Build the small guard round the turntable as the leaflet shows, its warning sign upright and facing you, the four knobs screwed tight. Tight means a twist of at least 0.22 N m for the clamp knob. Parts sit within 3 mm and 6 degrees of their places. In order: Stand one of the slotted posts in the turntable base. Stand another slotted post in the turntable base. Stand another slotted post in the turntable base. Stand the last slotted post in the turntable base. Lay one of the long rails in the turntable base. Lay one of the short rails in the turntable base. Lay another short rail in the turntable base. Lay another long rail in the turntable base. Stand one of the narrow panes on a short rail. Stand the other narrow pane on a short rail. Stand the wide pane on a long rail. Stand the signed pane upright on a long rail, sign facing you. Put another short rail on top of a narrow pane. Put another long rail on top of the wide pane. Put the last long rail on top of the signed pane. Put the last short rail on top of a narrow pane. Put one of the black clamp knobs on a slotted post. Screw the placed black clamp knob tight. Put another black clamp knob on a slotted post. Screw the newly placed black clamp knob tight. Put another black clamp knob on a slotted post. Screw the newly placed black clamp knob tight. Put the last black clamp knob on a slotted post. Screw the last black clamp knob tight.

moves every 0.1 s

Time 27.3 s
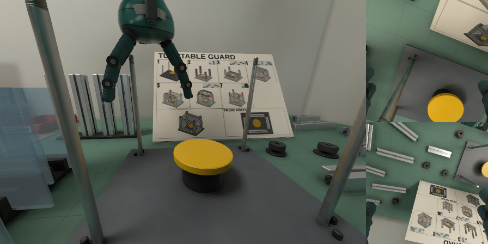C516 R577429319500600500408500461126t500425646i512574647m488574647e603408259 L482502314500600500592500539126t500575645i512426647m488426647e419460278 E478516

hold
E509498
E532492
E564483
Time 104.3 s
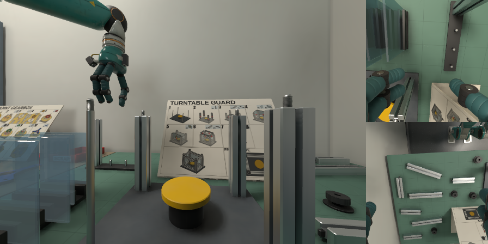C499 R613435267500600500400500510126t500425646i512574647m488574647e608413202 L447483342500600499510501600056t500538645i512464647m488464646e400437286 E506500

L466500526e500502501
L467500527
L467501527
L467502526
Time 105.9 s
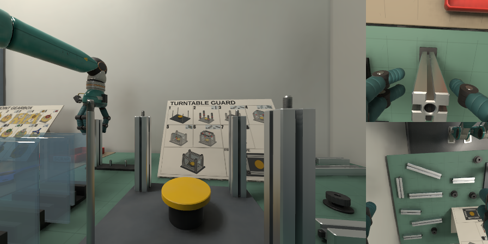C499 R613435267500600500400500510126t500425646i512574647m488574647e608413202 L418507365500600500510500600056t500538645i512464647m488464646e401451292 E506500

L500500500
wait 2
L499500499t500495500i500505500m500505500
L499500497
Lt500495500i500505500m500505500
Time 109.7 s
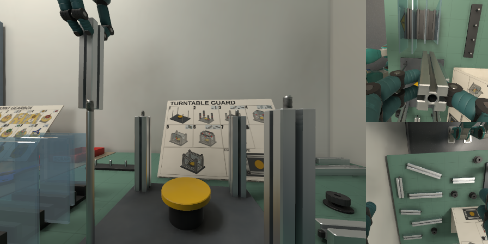C499 R613435267500600500400500510126t500425646i512574647m488574647e608413202 L455455309500600501510499600016t500518644i512485645m488484645e396425273 E506500

L525498465e505489494
L526498465
L525498465
L523499469
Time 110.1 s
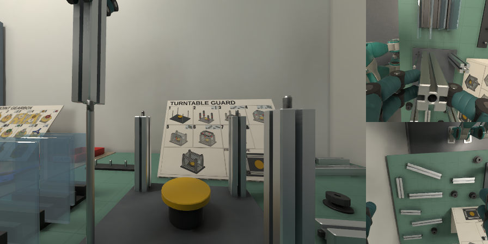C499 R613435267500600500400500510126t500425646i512574647m488574647e608413202 L466454293500600501510499600016t500518644i512485645m488484645e399420271 E506500

L520499473
L516501479
L511503485
L506506492
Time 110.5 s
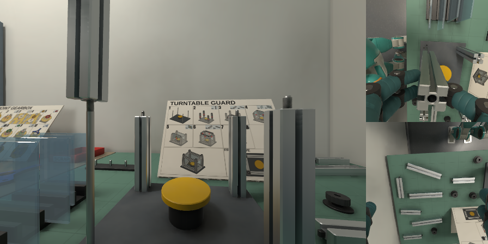C499 R613435267500600500400500510126t500425646i512574647m488574647e608413202 L472455285500600501510499600016t500518644i512485645m488484645e402417271 E506500

L501509497
hold
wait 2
L499507501
L499506501
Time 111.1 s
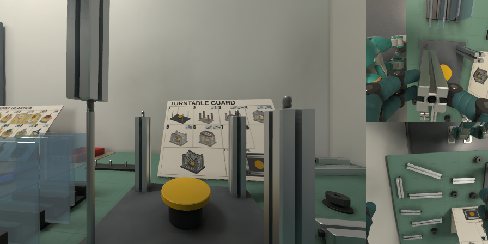C499 R613435267500600500400500510126t500425646i512574647m488574647e608413202 L473455285500600502510498600016t500518644i512485645m488484645e402417271 E506500

L499504501
L499501501
L499499501
L499497501499499499500
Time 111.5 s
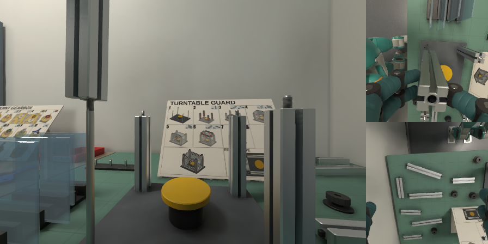C499 R613435267500600500400500510126t500425646i512574647m488574647e608413202 L472454285500600501510499600016t500518644i512485645m488484645e402417271 E506500

L498496501498498498500
L497496502498498497500
hold
hold
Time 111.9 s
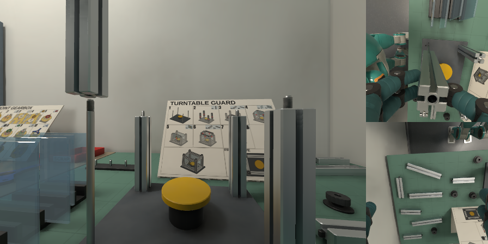C500 R611439267500600500400500510126t500425646i512574647m488574647e606417202 L470457285503600499508501600016t500518644i512485645m488484645e399422271 E506500

hold
L501499500500499500500
L501500499
L501501498501500500500
L502502498502500501500
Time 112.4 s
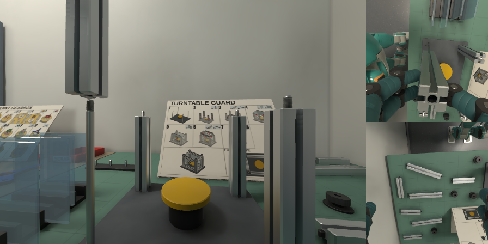C499 R613435267500600500400500510126t500425646i512574647m488574647e608413202 L472454285503600499507501600016t500518644i512485645m488484645e401418270 E506500

L502502499e501496497
L501503500
L500505500
L499506500
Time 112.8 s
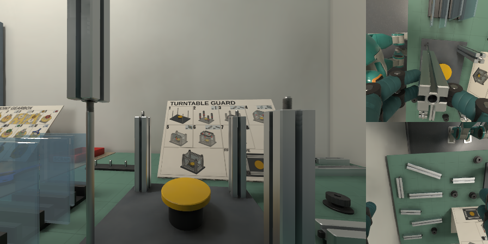C499 R613435267500600500400500510126t500425646i512574647m488574647e608413202 L473455285502600500507499600016t500518644i512485645m488484645e401417270 E506500

L500506500
L500506500
L500505500
L500505500
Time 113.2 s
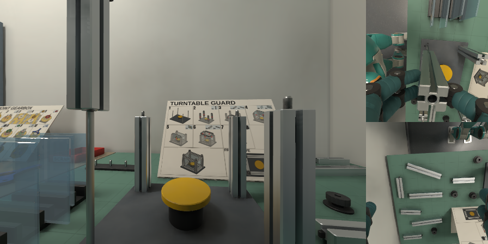C499 R613435267500600500400500510126t500425646i512574647m488574647e608413202 L472458285502600500507499600016t500518644i512485645m488484645e400418270 E506500

L500506500
L500506500
L501505500
L501505500
